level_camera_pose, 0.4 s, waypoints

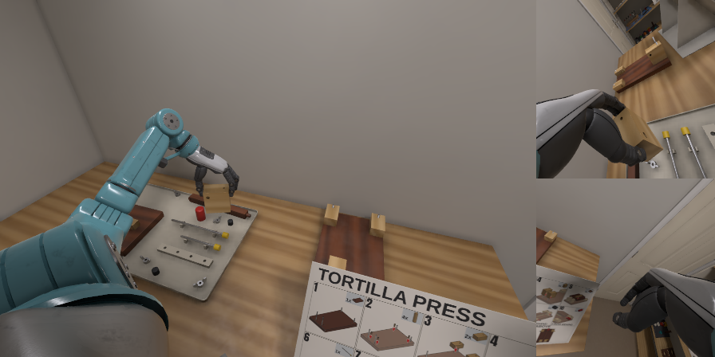R 417 203 7, 0 100 0, 76 0 65, 7, tips 15 31 124, 15 63 125, 7 44 74. L -146 437 569, -1 100 1, -100 -1 -9, 65, tips 16 -7 125, 24 -87 126, 7 -87 125. Base. Head 49 35. Camera 607, 0 57 82, 100 0 0
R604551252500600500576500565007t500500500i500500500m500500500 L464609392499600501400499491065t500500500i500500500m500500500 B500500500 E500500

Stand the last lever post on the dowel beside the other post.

R604551252500600501575499566007t500499500 L476607385500600500418500557050t501480499i499510500m500510499 E500498
